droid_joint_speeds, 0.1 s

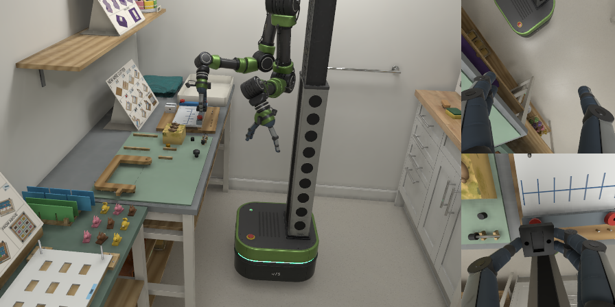R joints -25 3 99 35 -84 117, 441 19 131, 0 -2 -100, 1 -100 2, 43, tips 0 -31 144, 12 29 146, -12 29 147. L joints 65 -18 125 -38 -98 -113, 137 488 167, 0 -6 -100, -78 62 -4, 126, tips 0 75 145, 12 -74 147, -12 -74 147. Torso joints 816. Base. Camera 221 2112 949, 3 -89 -46, -100 -5 3

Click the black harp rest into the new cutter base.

[-0.02, 0.02, -0.03, -0.01, 0.01, 0.01, 0.77, 0.000, 0.000, 0.000, 0.000, 0.000, 0.000, 0.000, 0.000, 0.000, 0.00, 0.03, -0.03, 0.00, 0.00, 0.00, 0.00, 0.000, 0.000, 0.000, 0.000, 0.000, 0.000, 0.000, 0.000, 0.000, 0.000, -0.053, -0.283, 0.01]
